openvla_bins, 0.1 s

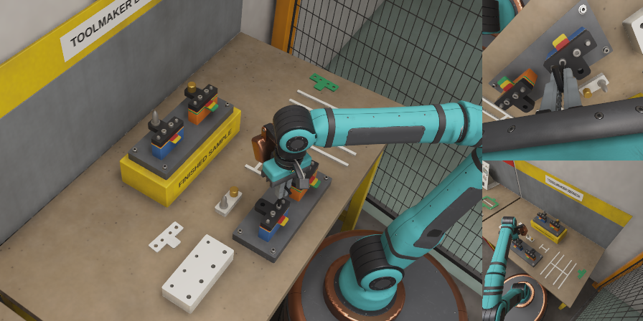R 100 77 1440, -7 65 76, -84 37 -39, 6. Camera 1292, 7 -65 -76

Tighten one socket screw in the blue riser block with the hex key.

127 128 128 126 147 149 0
